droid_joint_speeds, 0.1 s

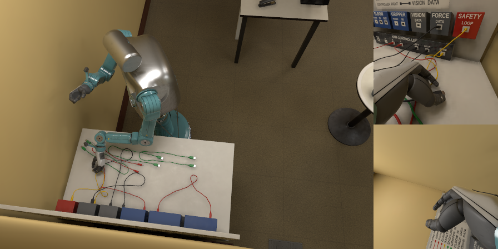R joints 38 2 -45 127 8 -29 136, 372 108 525, -14 81 58, 99 17 0, 17, tips 15 24 125, 15 70 125, 7 43 74. L joints 18 11 -26 89 -39 -88 139, 525 307 26, 69 14 -71, 19 -98 0, 14, tips 15 -26 125, 15 -68 126, 6 -43 74. Torso joints 381. Base. Camera 79 959 1781, -11 -36 -92, -92 39 -4

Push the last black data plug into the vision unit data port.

[0.00, 0.00, 0.00, 0.00, 0.00, 0.00, 0.00, 0.82, 0.000, 0.000, 0.000, 0.000, 0.000, 0.000, 0.000, 0.000, 0.000, -0.05, -0.03, -0.02, -0.02, -0.04, 0.02, 0.05, 0.85, 0.000, 0.000, 0.000, 0.000, 0.000, 0.000, 0.000, 0.000, 0.000, 0.000, 0.000, 0.000, 0.00]
